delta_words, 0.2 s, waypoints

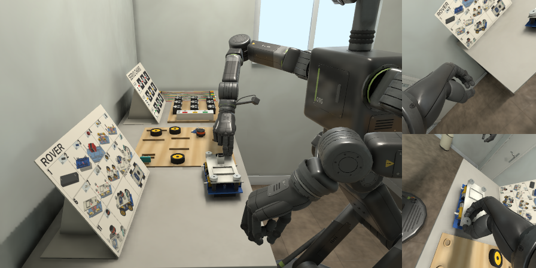R 100 467 991, 0 100 1, -17 1 -99, 16, tips 15 32 124, 23 63 125, 6 62 125, -10 42 56, -22 41 51. L 124 399 460, 0 100 0, 97 0 -23, 5, tips 15 -37 124, 24 -56 125, 6 -57 125, -10 -40 66, -22 -39 60. Base. Camera 551, 0 38 93, 100 0 0

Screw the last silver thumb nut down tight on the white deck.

R right 1 down 1 cw 17 close 15t503514496i499494498m500492497r500502499l500500500 L away 1 tipaway 0 open 1t500501500i500500500m499501500r500500500l500500500 B500500500
